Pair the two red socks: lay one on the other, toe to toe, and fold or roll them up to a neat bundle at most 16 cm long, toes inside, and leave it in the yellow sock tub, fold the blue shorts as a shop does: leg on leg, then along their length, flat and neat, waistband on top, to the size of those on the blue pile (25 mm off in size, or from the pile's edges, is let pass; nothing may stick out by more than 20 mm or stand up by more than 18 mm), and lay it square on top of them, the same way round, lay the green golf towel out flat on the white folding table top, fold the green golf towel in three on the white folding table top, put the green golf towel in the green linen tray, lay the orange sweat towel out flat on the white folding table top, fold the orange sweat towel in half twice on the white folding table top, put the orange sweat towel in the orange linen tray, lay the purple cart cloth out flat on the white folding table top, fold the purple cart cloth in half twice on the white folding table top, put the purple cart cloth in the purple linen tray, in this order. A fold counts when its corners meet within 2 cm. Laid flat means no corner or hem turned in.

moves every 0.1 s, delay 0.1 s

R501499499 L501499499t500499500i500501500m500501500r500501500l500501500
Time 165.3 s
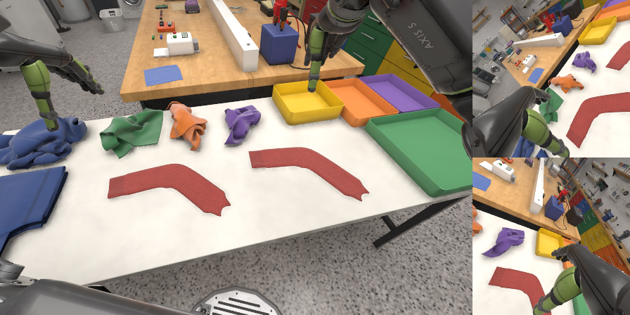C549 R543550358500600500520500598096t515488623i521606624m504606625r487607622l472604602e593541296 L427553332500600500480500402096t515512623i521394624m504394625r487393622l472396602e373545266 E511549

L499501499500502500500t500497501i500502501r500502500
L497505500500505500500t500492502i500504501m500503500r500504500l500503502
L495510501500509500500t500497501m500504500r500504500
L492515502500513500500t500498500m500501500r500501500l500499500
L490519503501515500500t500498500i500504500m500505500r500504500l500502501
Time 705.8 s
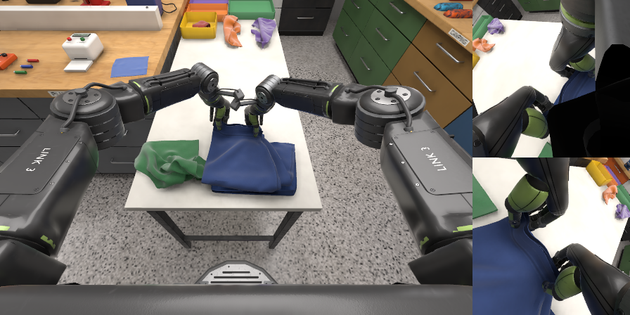C555 R518640380509597477466525591021t515529624i521565625m504566626r487562622l472564609e568559315 L488633380488595471461469413001t516460623i522443625m504444625r488449622l473446609e438560314 E500555

R501498497507500503500t500506498i500496499m500498499r500497500l500497500
R500498497505500503500t500501500i500498500m500499500r500495500l500495500
R500498497503500502500t500504499i500497499m500498500
R500499498t501506499i500495499m500497500
R499499498501500500500t501509497i500494498m500497499
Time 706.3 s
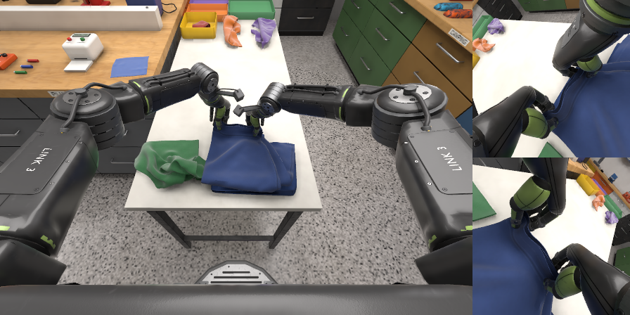C555 R518640380505599487465514593012t515535623i521560625m504562625r487557622l472559609e575558314 L488633381488595471461469413001t516460623i522443625m504444625r488449622l473446609e438560315 E500555

R499499498i500496499
Ri500497499m500498499l500499500
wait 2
R501499499
hold
Rr500499500
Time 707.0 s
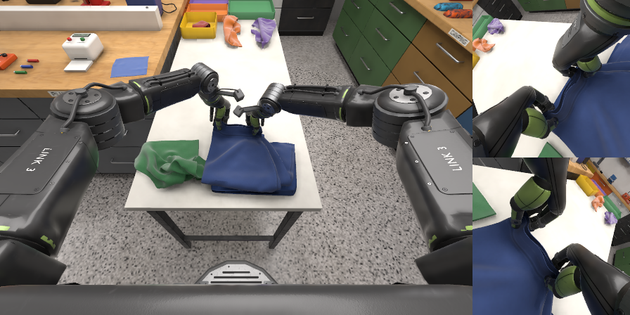C555 R519640380505599487465514593005t516539622i521558624m504560624r487557622l472558609e575558314 L488633380488595471461469413001t516460623i522443625m504444625r488449622l473446609e438560315 E500555

Rt500504499
hold
hold
Rt501507498i500495499m500498500r500499499
hold
Rt501508498
Ri499494498m500498499r500498500l500499500
Rt500509497
Rm500497499l500498500
Ri500493498
hold
hold
Rr501498500
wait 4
R501493497500499500500 L500495496502500499500
R501486494501498500500 L500490494505500498500
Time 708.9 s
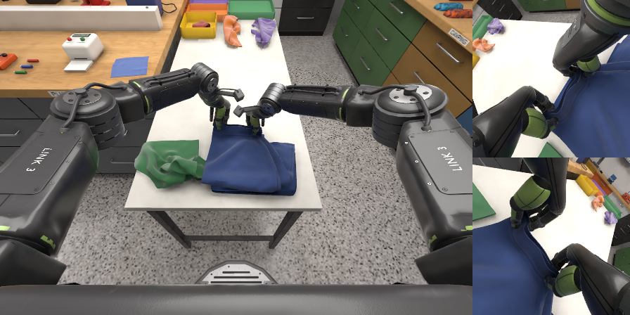C555 R519640380505599487465514593004t516539623i521557625m504558624r488555622l472556609e575557314 L488633380488595472461469413001t516460623i522443625m504444625r488449622l473446609e437560314 E500555

R501480492501497500500 L499485492508499497500
R501476490501497500500 L498482489509499496500
R501473489501497501500 L498480487509500496500
R501472488501497501500e512481497 L499478487508500496500
R501471487501498500500 L500477486506500497500
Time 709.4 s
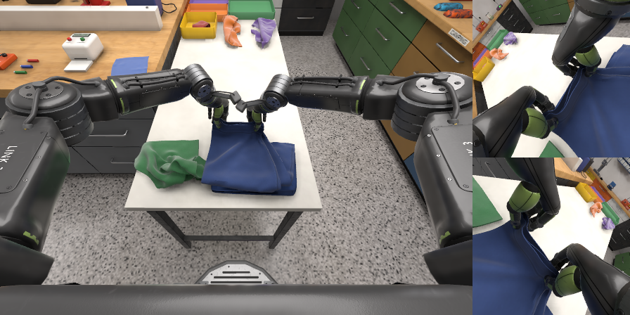C555 R519630377505599489461512591004t516539623i521557625m504558624r488555622l472556609e582551313 L487626377493599485461484410001t516460623i522443625m504444625r488449622l473446609e425555312 E500555

R501471486501499500500 L500477485503500499500
R501473484501500501500 L500477484502500499500
R501473483501500501500 L500476483e489485496
R501473482501500501500 L500475482501500500500
R500473482501500501500 L501475481501500500500
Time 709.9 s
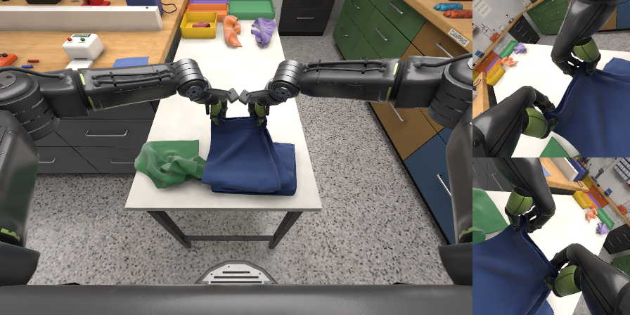C555 R520615369504600492459509591004t516539623i521558625m504558624r488555622l472556609e589542310 L488614369497600492460492409001t516460623i522443625m504444625r488449622l473446609e416548309 E500555

R501474481501500500500 L500475481
R500473481501500500500 L500474482501500499500
R500473482501500501500 L500473483
R500473483501500501500e507485492 L500473484
R500473485501500500500e506484492 L500473485501500500500e495484495
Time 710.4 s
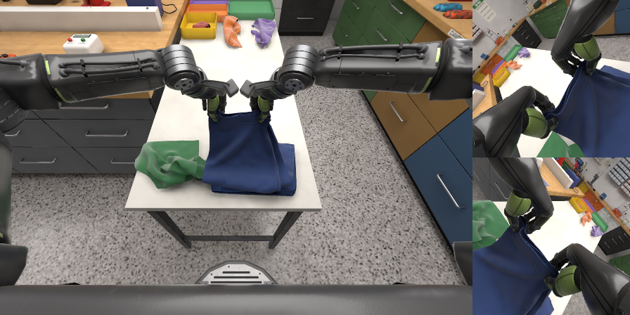C555 R520601360502600495459506591004t516539623i521558625m504558624r488555622l472556609e596534305 L488601360498600495461494408001t516460623i522443625m504444625r488449622l473446609e410542307 E500555

R501472485501500500500e506486492 L501473484502500499500
R500469486502500501500e507486492 L501471485
R500471485502500501500e506486492 L500472486501500500500
R501470487 L500471487502500500500
R501471488501501501500 L501471488502499499500
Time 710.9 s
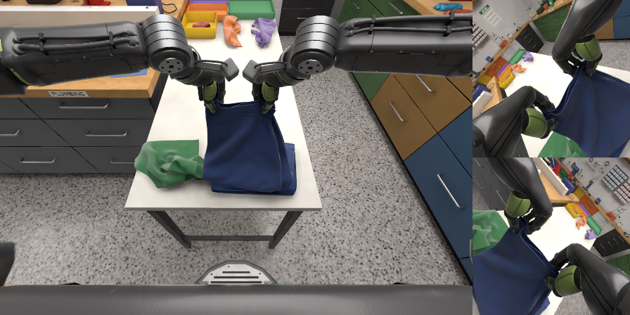C555 R520586352501600498459502591004t516539623i521558625m504558624r488555622l472556609e600525301 L488585353499600497461497408001t516460623i522443625m504444625r488449622l473446609e407533304 E500555

R500470490 L501470490
R500469492501501500500 L500471492
R500470495 L500471495500500500500
R500470498 L500470499500499500500
R500469501e497486496 L501470502
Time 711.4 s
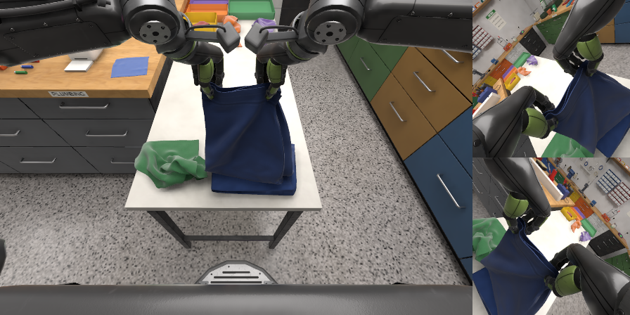C555 R520570348500600500461500592004t516539623i521558625m504558624r488555622l472556609e601519297 L488570349500600499462500408001t516460623i522443625m504444625r488449622l473446609e406526301 E500555

R501468503500501500500e496486496 L501470503500499500500
R501468505e494488497 L500469504
R500469506500501500500 L500469505500499500500
R500468507500501500500 L500469506e509485499
R500469508500501500500 L500471507501499500500
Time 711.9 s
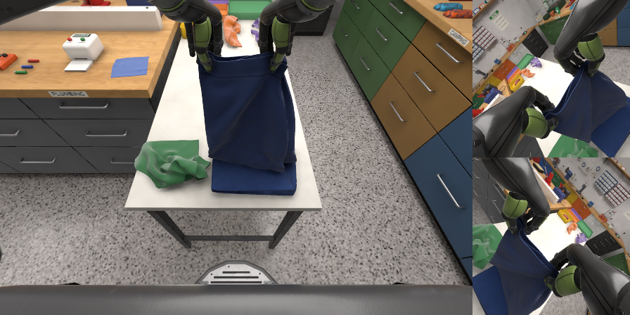C555 R520553351500600500462500592004t516539623i521558625m504558624r488555622l472556609e599512295 L489553351500600499463499407001t516460623i522443625m504444625r488449622l473446609e409519300 E500555

R500470509501502500500 L500471508501498500500
R500472509 L500472510
R501472512500501500500 L501473512500499500500
R501473514500501500500 L501475515500498500500
R501474517501502500500 L501476517
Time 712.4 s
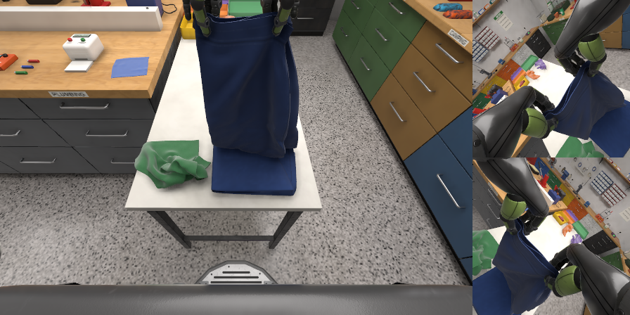C555 R521538357500600500464501593004t516539623i521558625m504558624r488555622l472556609e594507295 L489539357500600500466500406001t516460623i522443625m504444625r488449622l473446609e415513300 E500555

R501474518 L501476518501499500500
R501475519500501500500 L500477519501498501500
R501477519500502500500e477493505 L500478519500498501500
R500480517499502500500e475493505 L501480517499499500500
R500483515498502499500 L501484514499499500500
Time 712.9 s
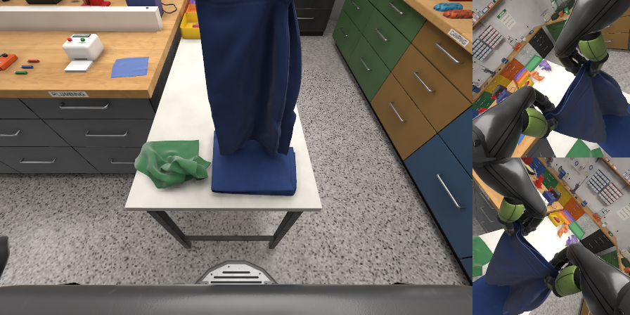C555 R521524368500600499467501594004t516539623i521558625m504558624r488555622l472556609e581503298 L489525369500600499469499405001t516460623i522443625m504444625r488449622l473446609e428507303 E500555

R500487511 L501488511499499501500
R500492506 L500492507499499501500
R500495502500500500500 L500495502
hold
hold
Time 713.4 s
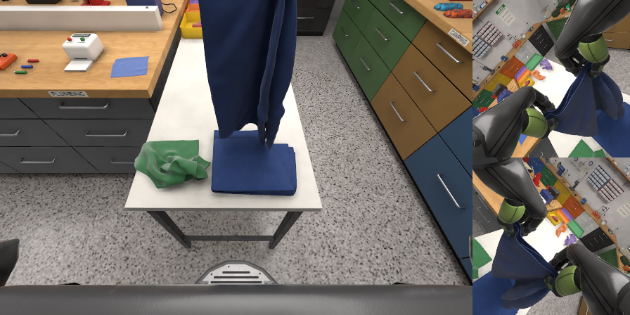C555 R521520373501600497468503595004t516539623i521558625m504558624r488554622l472556609e575502299 L490521373499600496470496405001t516460623i522443625m504444625r488449622l473446609e434506303 E500555

R500499498
hold
hold
hold
hold
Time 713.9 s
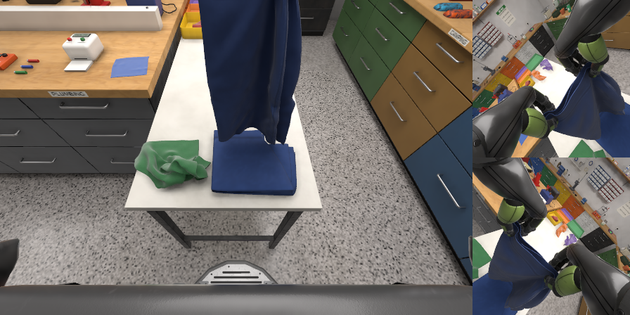C555 R521520373501600497468503595004t516539623i521558625m504558624r488554622l472556609e575502300 L490521373499600497470497405001t516460623i522443625m504444625r488449622l473446609e434506303 E500555

hold
hold
hold
hold
hold
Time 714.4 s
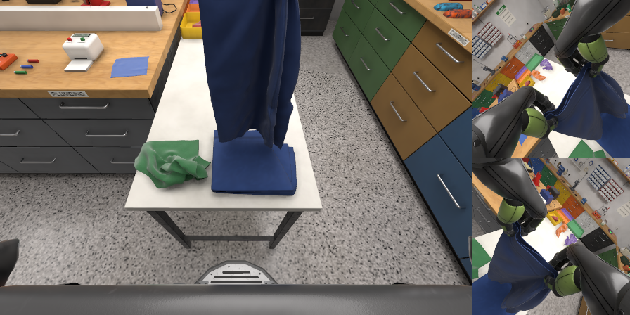C555 R521520373501600497468503595004t516539623i521558625m504558624r488554622l472556609e575502300 L490521373499600497470497405001t516460623i522443625m504444625r488449622l473446609e434506303 E500555

hold
hold
hold
hold
hold
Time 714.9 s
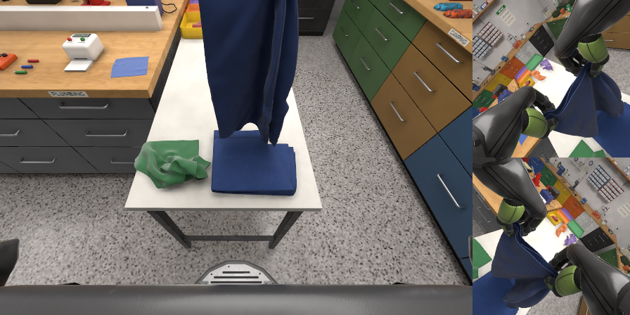C555 R521520373501600497468503595004t516539623i521558625m504558624r488554622l472556609e575502300 L490521373499600497470497405001t516460623i522443625m504444625r488449622l473446609e434506303 E500555

hold
hold
hold
hold
hold
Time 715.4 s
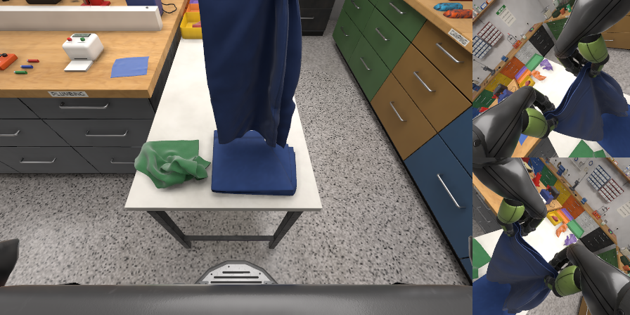C555 R521520373501600497468503595004t516539623i521558625m504558624r488554622l472556609e575502300 L490521373499600497470497405001t516460623i522443625m504444625r488449622l473446609e434506303 E500555

hold
hold
hold
hold
hold
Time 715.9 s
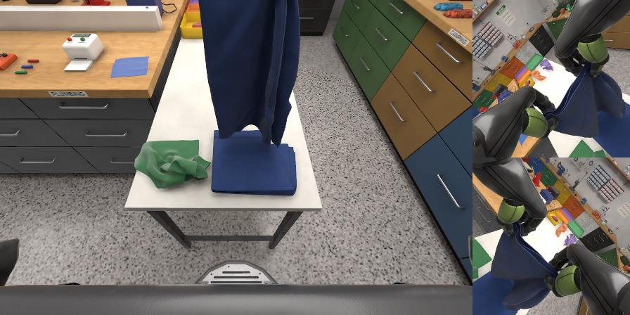C555 R521520373501600497468503595004t516539623i521558625m504558624r488554622l472556609e575502300 L490521373499600497470497405001t516460623i522443625m504444625r488449622l473446609e434506303 E500555

hold
hold
hold
hold
hold
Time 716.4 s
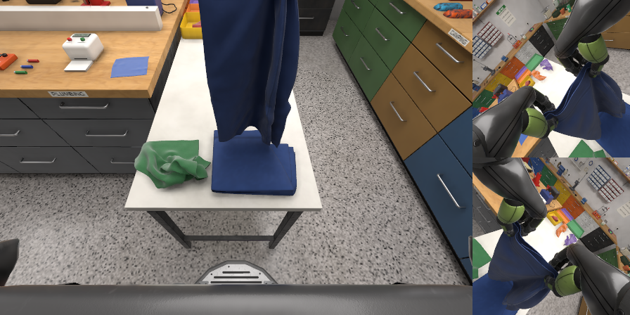C555 R521520373501600497468503595004t516539623i521558625m504558624r488554622l472556609e575502300 L490521373499600497470497405001t516460623i522443625m504444625r488449622l473446609e434506303 E500555

hold
hold
hold
hold
hold
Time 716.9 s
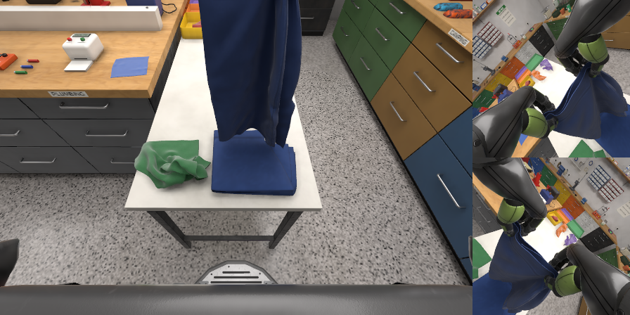C555 R521520373501600497468503595004t516539623i521558625m504558624r488554622l472556609e575502300 L490521373499600497470497405001t516460623i522443625m504444625r488449622l473446609e434506303 E500555

hold
hold
hold
hold
hold
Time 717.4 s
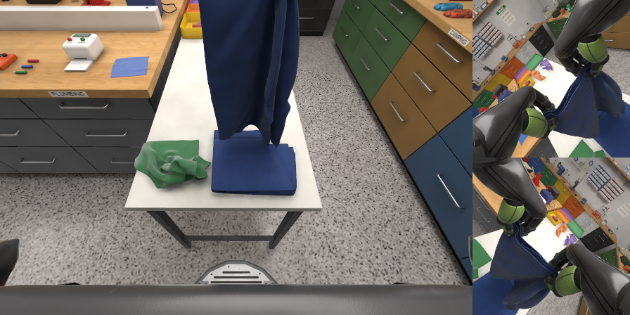C555 R521520373501600497468503595004t516539623i521558625m504558624r488554622l472556609e575502300 L490521373499600497470497405001t516460623i522443625m504444625r488449622l473446609e434506303 E500555

hold
hold
hold
hold
hold
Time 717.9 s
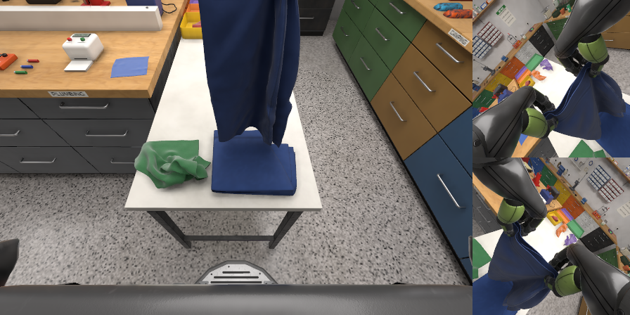C555 R521520373501600497468503595004t516539623i521558625m504558624r488554622l472556609e575502300 L490521373499600497470497405001t516460623i522443625m504444625r488449622l473446609e434506303 E500555

hold
hold
hold
hold
hold
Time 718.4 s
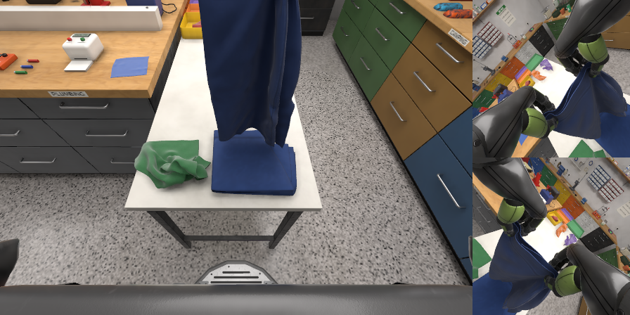C555 R521520373501600497468503595004t516539623i521558625m504558624r488554622l472556609e575502300 L490521373499600497470497405001t516460623i522443625m504444625r488449622l473446609e434506303 E500555

hold
hold
hold
hold
R501498498501501500500 L500498498501499500500
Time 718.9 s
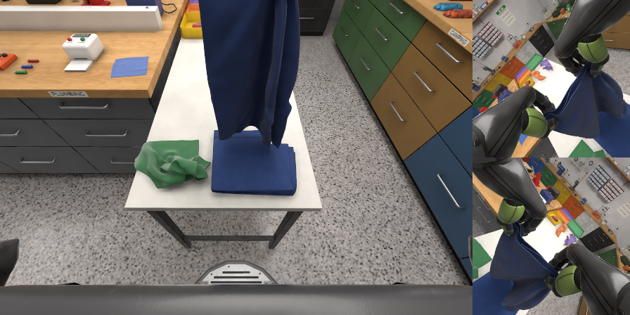C555 R521520373501600497468503595004t516539623i521558625m504558624r488554622l472556609e575502300 L490521373499600497470497405001t516460623i522443625m504444625r488449622l473446609e434506303 E500555

R502498498 L501496498
R503499498503502501500 L501495498503498499500
R503500498504502502500 L502494497504498499500
R504500498504503501500 L502493497504498499500e497496497
R504499498504503501500 L502493497504497498500e497495497
